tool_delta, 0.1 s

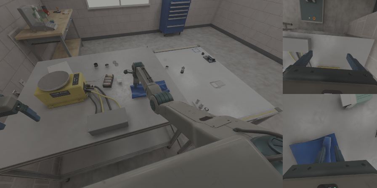R -50 683 683, -12 98 12, -2 -13 99, 28. L -472 400 197, 0 100 0, -96 0 -28, 110. Camera 1621, 0 76 65, 100 0 0

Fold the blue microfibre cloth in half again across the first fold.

R505512494499500500500 L500500500500500500500
